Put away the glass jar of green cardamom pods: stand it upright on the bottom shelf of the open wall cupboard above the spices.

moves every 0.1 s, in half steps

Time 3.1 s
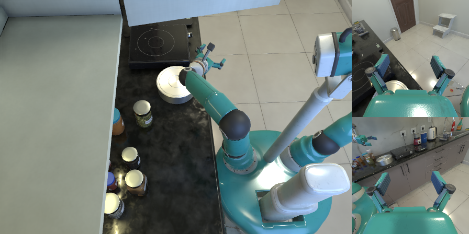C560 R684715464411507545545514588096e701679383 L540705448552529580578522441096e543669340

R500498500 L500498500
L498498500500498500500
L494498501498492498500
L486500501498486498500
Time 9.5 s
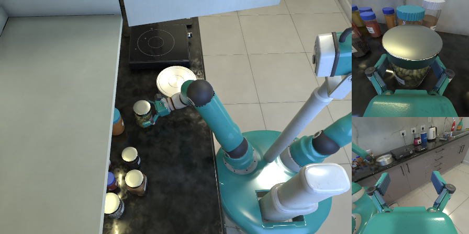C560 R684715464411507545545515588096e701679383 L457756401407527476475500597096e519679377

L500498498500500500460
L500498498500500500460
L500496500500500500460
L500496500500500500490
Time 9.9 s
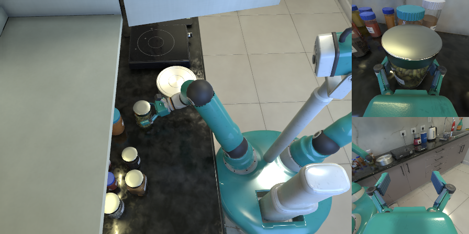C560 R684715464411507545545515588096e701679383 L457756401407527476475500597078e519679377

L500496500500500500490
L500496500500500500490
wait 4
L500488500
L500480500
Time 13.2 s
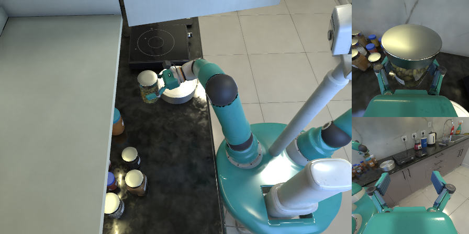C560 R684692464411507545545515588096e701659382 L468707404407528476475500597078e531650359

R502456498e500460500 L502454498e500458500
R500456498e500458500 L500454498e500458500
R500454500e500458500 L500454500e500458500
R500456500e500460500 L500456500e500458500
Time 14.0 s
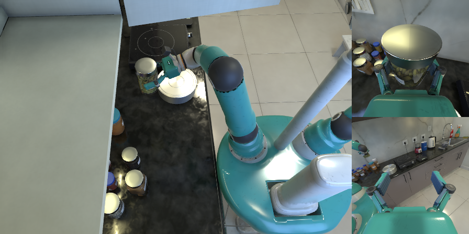C560 R684676464411507545545515588096e701641382 L468690403407527476475500597078e531632359

R500472500e503468504 L500472500e498466509
Le499482504
hold
hold
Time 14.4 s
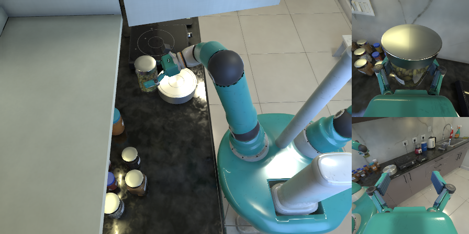C560 R684673464411507545545515588096e702637383 L468687404407527476475500597078e531628360

hold
hold
L500488492500498500500
L503482481500496500500
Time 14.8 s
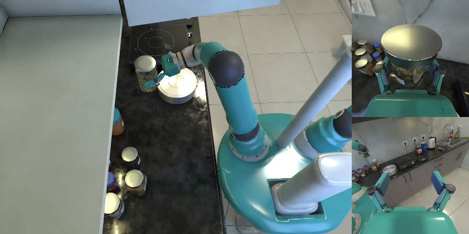C560 R684673464411507545545515588096e702637383 L468686402407527475474500597078e531628360

L502474469500494500500
L502468459502492500500
L504460446500490500500
L506454436500488500500
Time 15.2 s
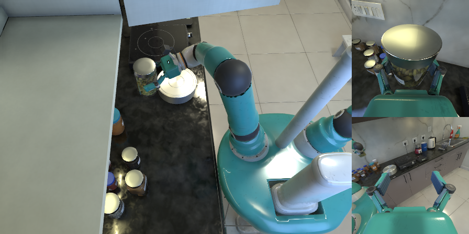C560 R684673464411507545545515588096e702637383 L468681395408528471470500595078e534627352

L508448423500486500500
L508442415500484500500
L510440413500484500500
L514440412500484500500
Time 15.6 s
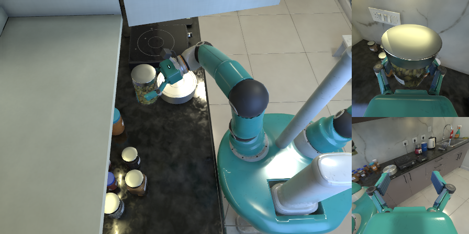C560 R684672464411507544545515588096e702637383 L471669375413528460458500591078e542627336

L516440412500484500500
L518440413500484502500
L520440413500484502500
L520440415500486500500
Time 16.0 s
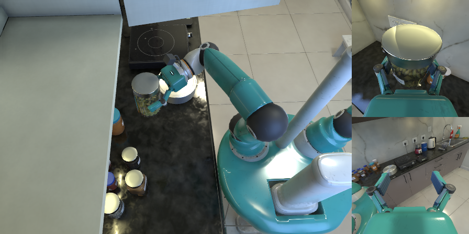C560 R684672464411507544545515588096e702637383 L474658358417528451449500586078e552631322

L523438416500486500500
L525438416498488502500
L525438418498488502500
L525436418500488500500
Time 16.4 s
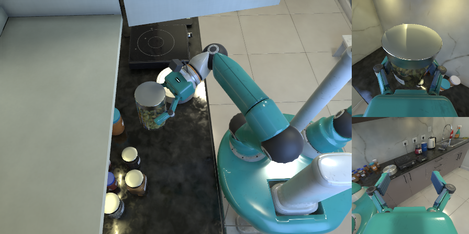C560 R684672464411507544545515588096e702637383 L479646340422527444442500581078e561637311

L526436420500490500500
L524436420500490500500
L522434421500490500500e529516482
L522430423500490502500e529512490
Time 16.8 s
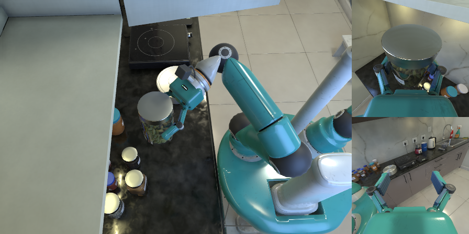C560 R684672463411507545545514588096e702637383 L485631320427529438435500576078e566642304

L521428427498490502500e517508493
L517426430498490500500
L514422432500492500500
R500496500 L510418437500494502500
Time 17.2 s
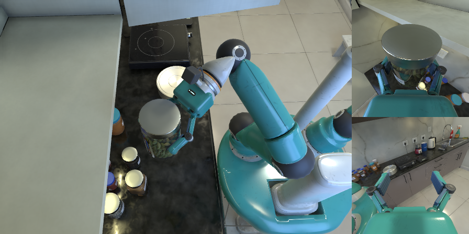C560 R684672463411507545545515588096e702637383 L489615305431529434431500572078e568643303

L505414442498494502500
L498412445
L485412454
L475412464498500502500
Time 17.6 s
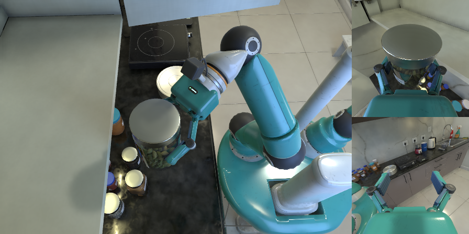C560 R684672463411507545545514588096e702637383 L487597293432529432429500571078e562639307

L455420480498506502500
L438432495496514503500
L419452513496522503500
L409468525498528502500
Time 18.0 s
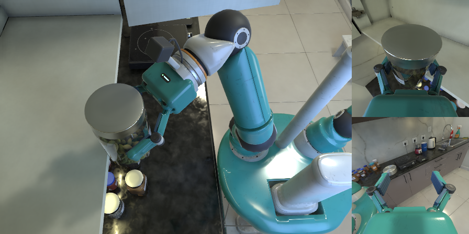C560 R684672463411507544545515588096e702637383 L475586292426528439436500577078e545635317

L409482536500532502500
L414492543500530502500
L425498543498528502500
L434500541498524502500
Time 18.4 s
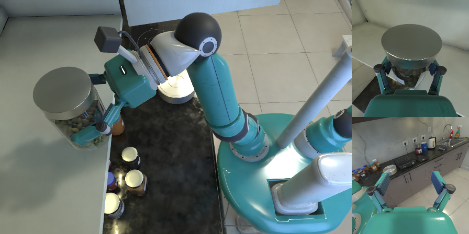C560 R684672464411507544545515588096e702637383 L455585300414528458456500590078e531636323

L446502537500520500500
L454500535500518500500
L463498531500516502500
L472498524500512502500
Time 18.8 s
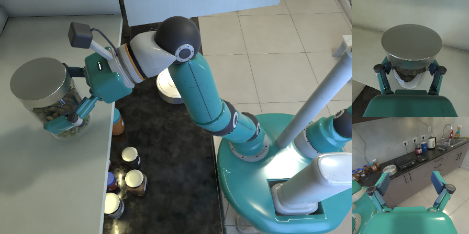C560 R684672464411507545545515588096e702637383 L445587306409528469467500595078e524637328

L481498516500508502500
L488498510
L495496507500502500500
L499494504500502500500
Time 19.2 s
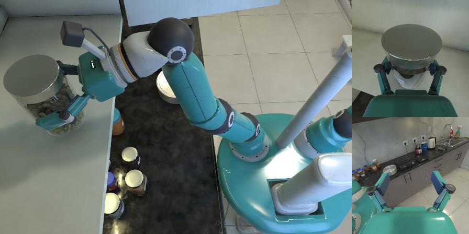C560 R684672463411507545545515588096e701637383 L443587308408528471470500595078e522637330

hold
L502496500
hold
hold
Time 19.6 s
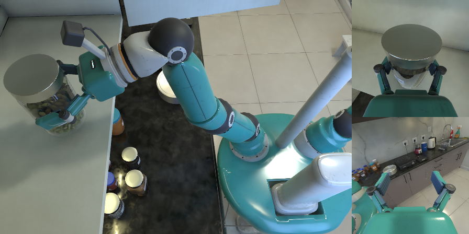C560 R684672463411507545545515588096e701637383 L443587308408528472470500595078e523637330

L502500502
L502506502
L500512500
L500518498
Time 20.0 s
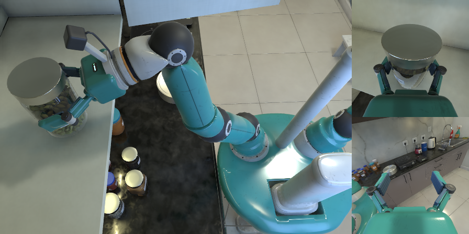C560 R684672463411507545545515588096e701637383 L443589308408528471470500595078e521640325

L500520500
L502518500
L502514500
L502510502
